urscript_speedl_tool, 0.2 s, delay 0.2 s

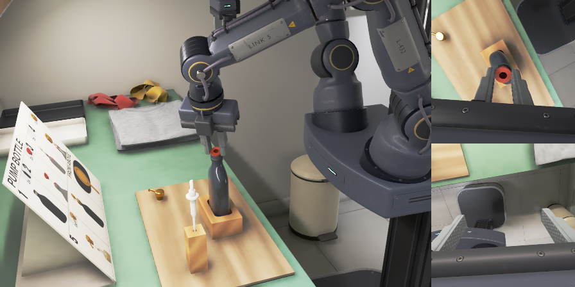R 12 287 1239, 0 100 0, -22 0 98, 110. L -16 426 868, 10 95 31, 96 0 -29, 23. Base. Camera 633, -2 43 90, 100 4 0

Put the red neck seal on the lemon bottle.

speedl(in_tool([0.000, 0.000, 0.000, 0.00, 0.00, 0.00]), a=5) # right
rq_move(0) # right
speedl(in_tool([0.017, 0.000, 0.005, 0.00, -0.63, 0.00]), a=5) # left
rq_move(223) # left
set_base([0.000, 0.000, 0.00])
